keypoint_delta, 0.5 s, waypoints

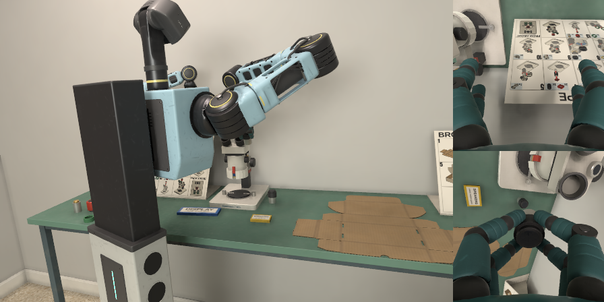R 61 181 1157, 14 92 37, 12 -38 92, 8, tips 20 -11 129, 19 14 130, -19 14 130, -19 -12 130. L -153 163 1385, 0 100 0, -94 0 34, 112, tips 18 66 131, 19 -66 131, -19 -66 132, -19 66 131. Base. Camera 1262, -1 20 98, 100 7 0

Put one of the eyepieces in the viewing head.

R406476537516476550511476532t499512494i500479490m500479490r500522489 L499500501500501498501500500t500500500i500500500m500500500r500501500 B500500500
